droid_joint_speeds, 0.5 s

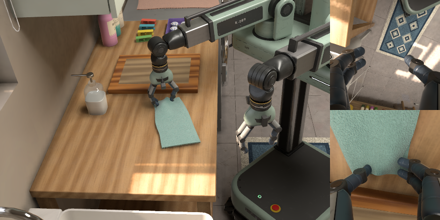R joints 16 85 74 0 -85 13, 530 -307 24, 0 1 -100, 87 -48 0, 45, tips 0 -31 146, 12 30 147, -12 30 147. L joints 4 99 88 0 -98 -31, 557 200 147, 0 1 -100, -89 46 0, 70, tips 0 44 146, 12 -43 147, -12 -43 147. Torso joints 682. Camera 1302 800 1051, -45 -64 -62, -77 63 -9

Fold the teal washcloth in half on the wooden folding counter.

[0.02, 0.10, -0.028, 0.04, -0.01, -0.29, 0.57, 0.000, -0.016, -0.001, 0.000, 0.016, 0.001, 0.000, 0.019, -0.001, 0.00, 0.00, 0.000, 0.00, 0.00, 0.00, 0.45, 0.000, 0.000, 0.000, 0.000, 0.000, 0.000, 0.000, 0.000, 0.000, 0.000]
